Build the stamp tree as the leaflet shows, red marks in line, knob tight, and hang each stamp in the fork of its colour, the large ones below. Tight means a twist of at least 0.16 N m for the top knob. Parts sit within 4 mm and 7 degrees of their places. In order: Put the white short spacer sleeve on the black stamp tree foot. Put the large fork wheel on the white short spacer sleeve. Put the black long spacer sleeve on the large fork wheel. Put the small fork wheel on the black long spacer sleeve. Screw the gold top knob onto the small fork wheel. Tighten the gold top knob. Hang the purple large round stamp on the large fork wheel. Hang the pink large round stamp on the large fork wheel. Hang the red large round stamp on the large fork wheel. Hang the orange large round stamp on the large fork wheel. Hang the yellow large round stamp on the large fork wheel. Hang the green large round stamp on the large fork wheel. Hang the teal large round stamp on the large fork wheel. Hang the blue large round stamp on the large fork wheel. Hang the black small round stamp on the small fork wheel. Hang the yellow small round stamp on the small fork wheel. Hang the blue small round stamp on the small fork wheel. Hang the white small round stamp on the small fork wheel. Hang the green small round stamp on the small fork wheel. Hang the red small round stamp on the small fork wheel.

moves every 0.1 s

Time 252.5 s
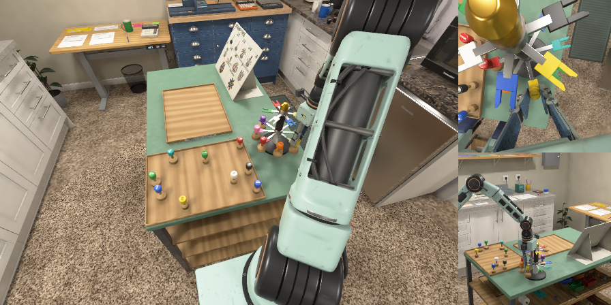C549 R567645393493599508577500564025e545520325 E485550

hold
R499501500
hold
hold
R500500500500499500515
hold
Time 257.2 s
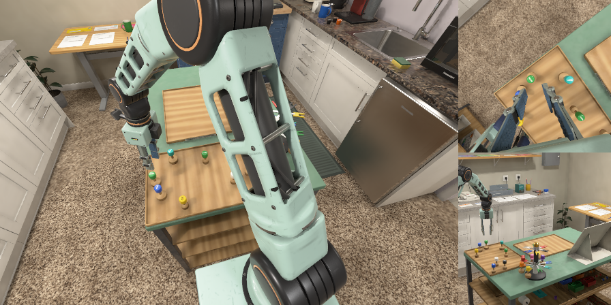C549 R431635359490599501512500599040e494515314 E485550

R485514500500498500500
R493515500
R498514501
R501511500500500501500
R501507500
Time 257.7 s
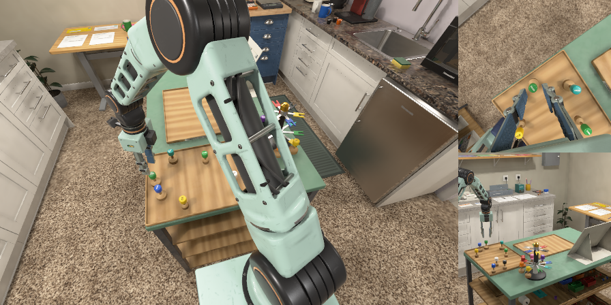C549 R427642359490599501510501599040e490519317 E485550

R500504500
R500503500
hold
hold
hold
R500503499
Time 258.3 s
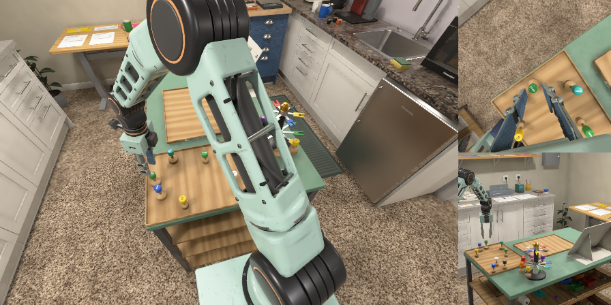C549 R427643359489599501510500599040e490520317 E485550

R500507498
R500511496
R499514496501499500500
R499515498
R499514500500500500500
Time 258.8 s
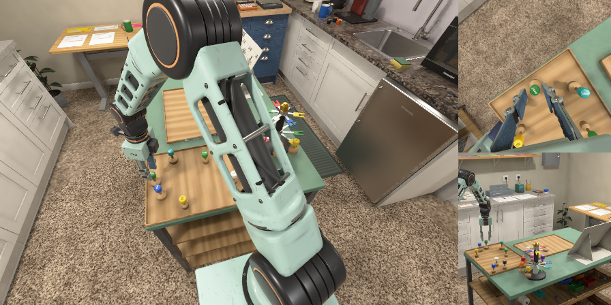C549 R427649357489599501509500600040e488522319 E485550

R500511501
R500507500
R499503499
hold
hold
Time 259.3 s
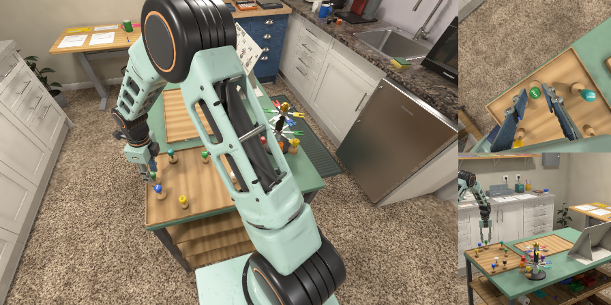C549 R426653357489599501510500600040e486524320 E485550

R500500500500500500481
hold
hold
hold
hold
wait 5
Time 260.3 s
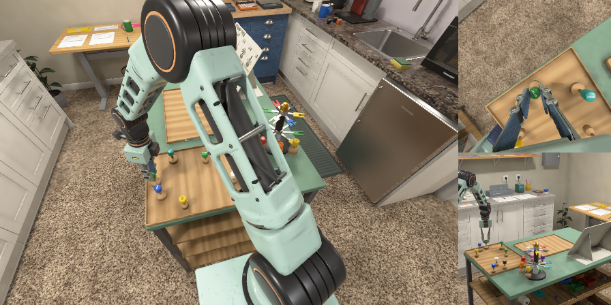C549 R426653357490599501510500600025e486524320 E485550

R501493500
R501485500
R500477500
R500471500
R502465499
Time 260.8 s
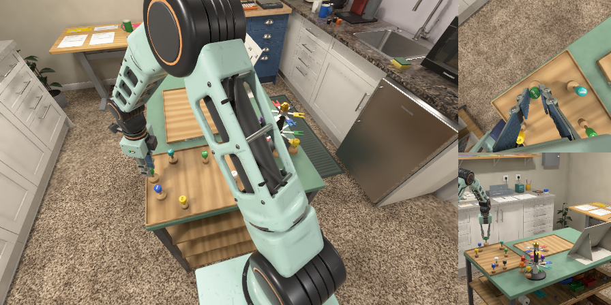C549 R427644357489599501510500600025e490519317 E485550

R506461498
R518470499
R532484501
R541493502
R544497501
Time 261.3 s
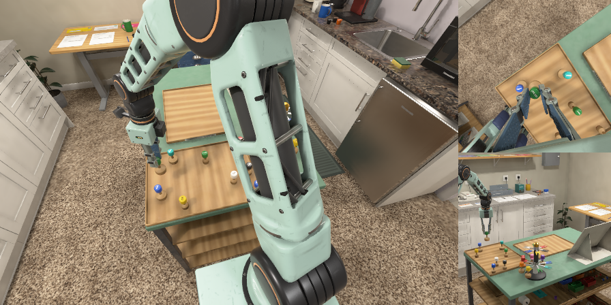C549 R437631357489599501510500600025e501510309 E485550

R543500501
R544501502
R544500502
R545498502
R544498503
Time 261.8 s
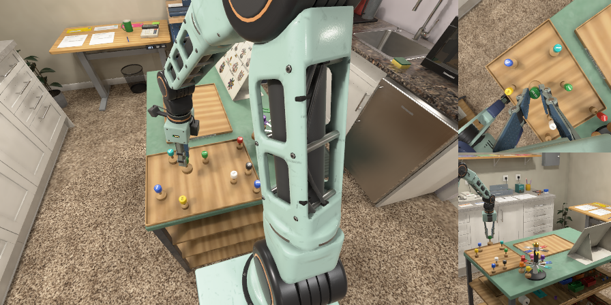C549 R463630358489599501510500600025e512505304 E485550

R542498504
R542499504
R543500503
R543499503
R544498504
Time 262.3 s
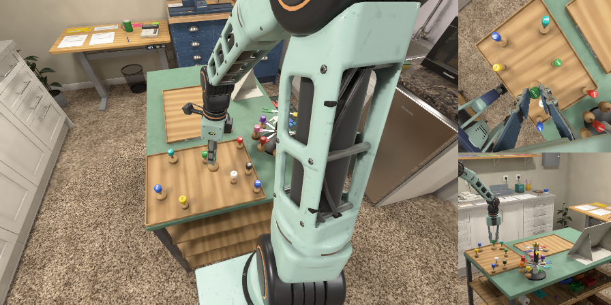C549 R487630360489599501510500600025e520502299 E485550

R544499503
R545500503
R545498503
R545497502
R544498502
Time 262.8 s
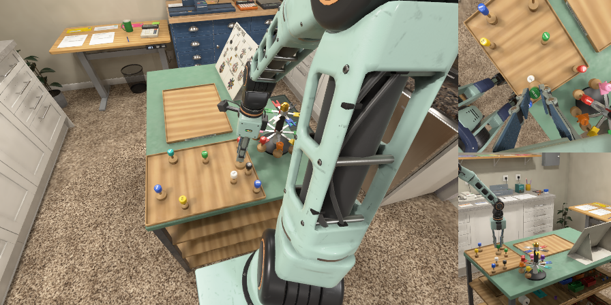C549 R509629362489599501510500600025e527501296 E485550

R543499502
R544499502
R540499501
R525499500
hold
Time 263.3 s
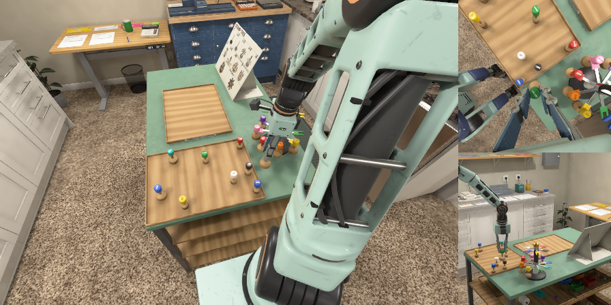C549 R532628362489599501510500600025e532501295 E485550

hold
hold
R519499501
R537498502
R544498506500500501500
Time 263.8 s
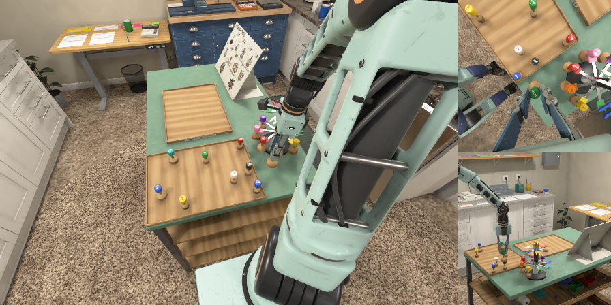C549 R540628363489599501510500600025e534502296 E485550

R542499511
R541501515
R541503516
R541502516
R541501516
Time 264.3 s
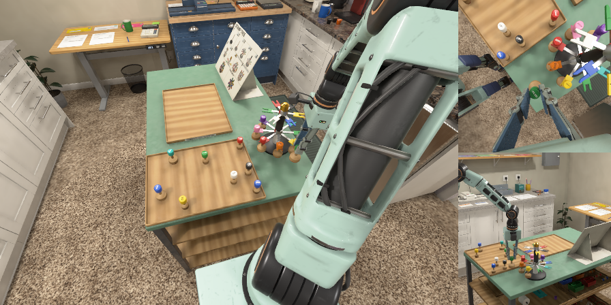C549 R562628370489599501509501600025e544506304 E485550

R541501516
R541503518
R537504523
R531504530
R523505536
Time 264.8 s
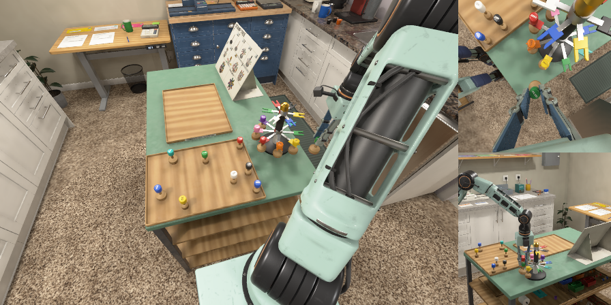C549 R583629382489599500509501600025e554516315 E485550

R518506539
R515509540
R513513539
R506519533
R499522526
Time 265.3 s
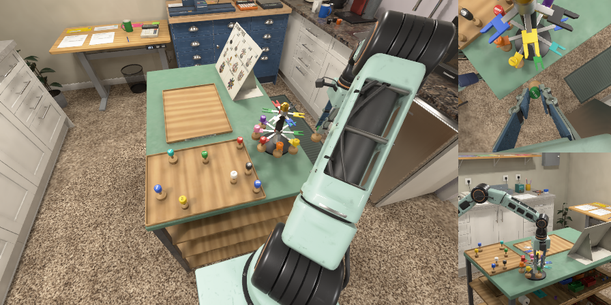C549 R590636402489599500509501600025e561533330 E485550

R493520519
R490516513
R488510508
R488504503
R489501501
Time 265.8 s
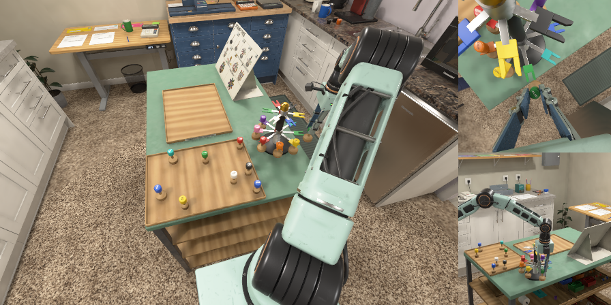C549 R585643409489599501510500600025e560538335 E485550

R492501501
R495501501
hold
hold
hold
R499500499
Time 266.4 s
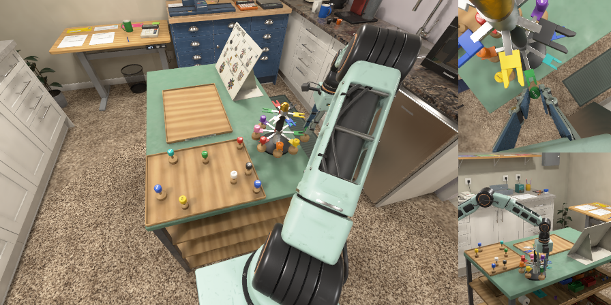C549 R583643409489599501509500600025e559537335 E485550

R497501498
R495501498
R495500499
R495500499
R494500500
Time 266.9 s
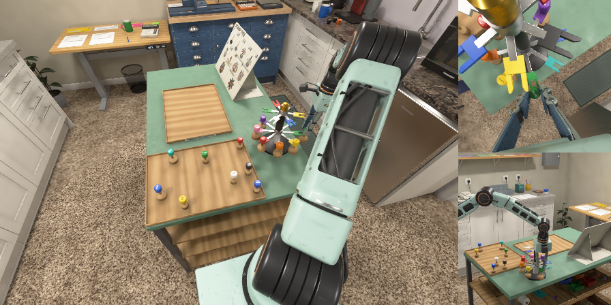C549 R581644409489599501510500600025e558536334 E485550

R494500501
R495499501
R496499501
R495500501
R494501501
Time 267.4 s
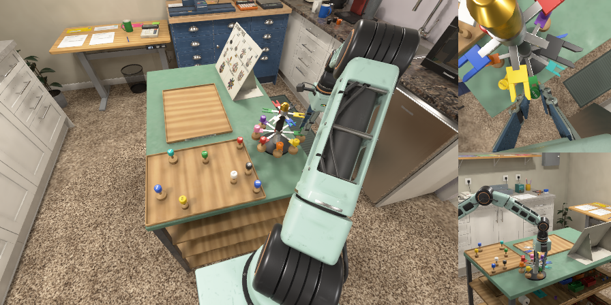C549 R578644409489599501509500600025e556535335 E485550

R494501500
R495502500
R497504500
R498504500
hold
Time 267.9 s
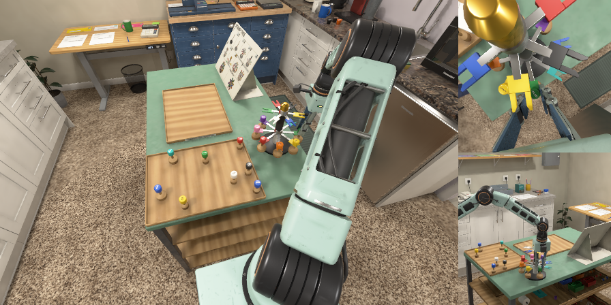C549 R575645409489599501510500600025e555535335 E485550

hold
hold
R501500500500500500515
hold
hold
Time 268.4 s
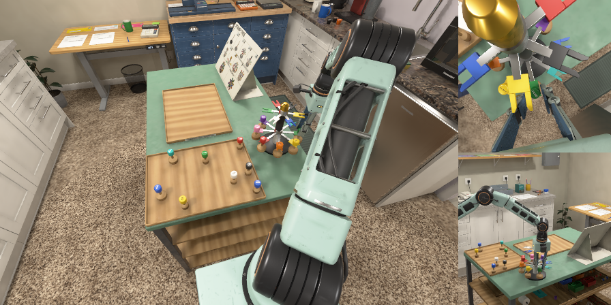C549 R575645409489599501509500600032e556536335 E485550

hold
hold
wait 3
R505496499
R512491498
R520485496
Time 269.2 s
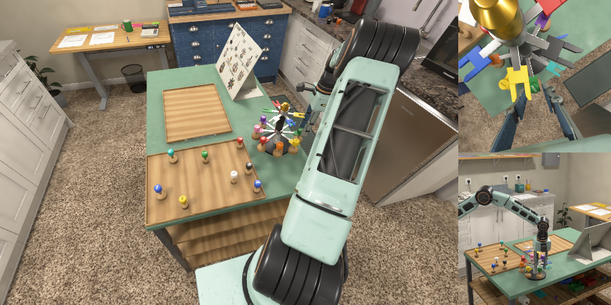C549 R579643408489599501510500600040e556535334 E485550

R523481491
R519481478500498500500
R512483463500497500500
R503485454500497500500
R496487450499497500500
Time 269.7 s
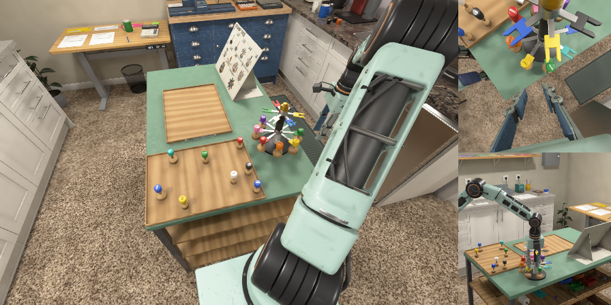C549 R586634394489599501506499600040e558524323 E485550

R489490451499496500500
R482492454499496500500
R470495463499495500500
R458497473499495501500
R452499481499495501500
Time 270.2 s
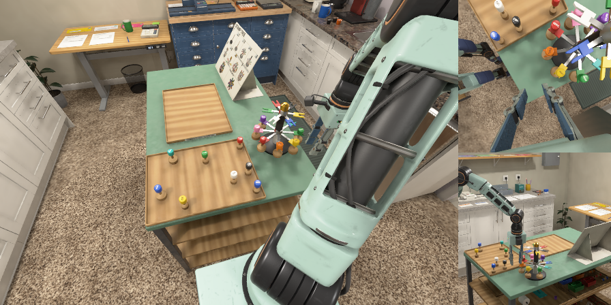C549 R573630372489599501498499600040e550510307 E485550

R452499483499495500500
R454500482499495500500
R453502482499495501500
R450502486499494501500
R448501493499493500500
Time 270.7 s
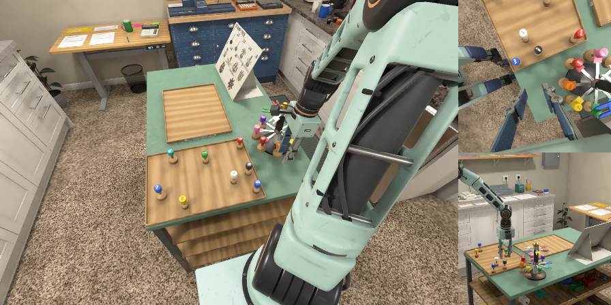C549 R547631363489599499488500599040e539503299 E485550

R448501502500493500500
R450501509500493501500
R451500512500492501500
R452500512500492501500
R452501512500492501500
